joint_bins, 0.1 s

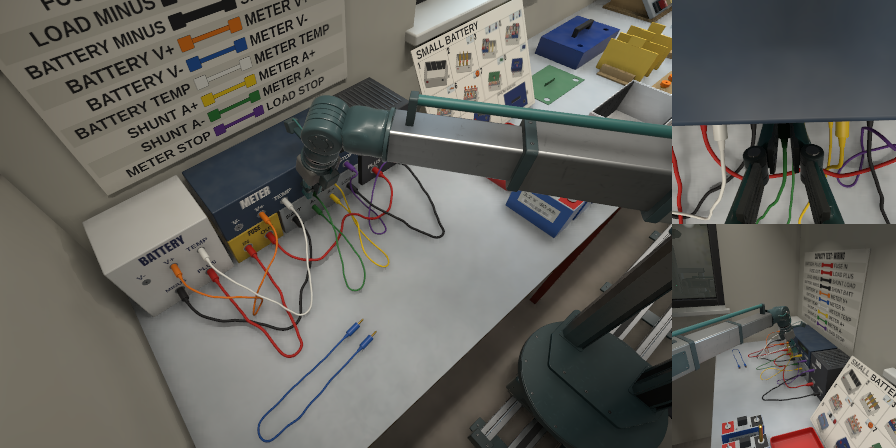R joints 53 92 166 166 -12 -75 38, 531 -710 124, 1 -35 -94, -100 -1 -1, 11. Torso joints 680. Base. Camera 789 -233 700, -33 -51 -80, -79 61 -6

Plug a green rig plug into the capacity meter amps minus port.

128 128 128 128 128 128 128 66 128 128 128 128
